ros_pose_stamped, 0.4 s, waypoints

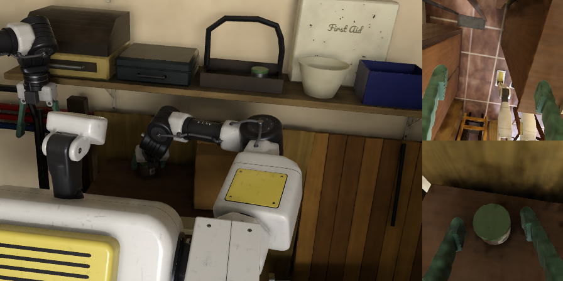R 740 8 44, 69 26 -68, 36 -93 0, 80. L 592 291 188, 0 0 -100, 0 -100 0, 124. Camera -475 -285 743, 90 6 -44, 10 -99 6
right_pose: {position: {x: 0.7398, y: 0.0084, z: 0.0439}, orientation: {x: -0.900, y: -0.166, z: -0.396, w: 0.071}}
right_gripper: {position: 0.0803}
left_pose: {position: {x: 0.5923, y: 0.2915, z: 0.1876}, orientation: {x: -1.000, y: 0.000, z: 0.000, w: 0.001}}
left_gripper: {position: 0.1240}

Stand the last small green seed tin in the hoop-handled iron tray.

right_pose: {position: {x: 0.7509, y: 0.0123, z: 0.0305}, orientation: {x: -0.898, y: -0.169, z: -0.399, w: 0.074}}
right_gripper: {position: 0.0328}
left_pose: {position: {x: 0.5920, y: 0.2911, z: 0.1881}, orientation: {x: -1.000, y: 0.000, z: 0.000, w: 0.000}}
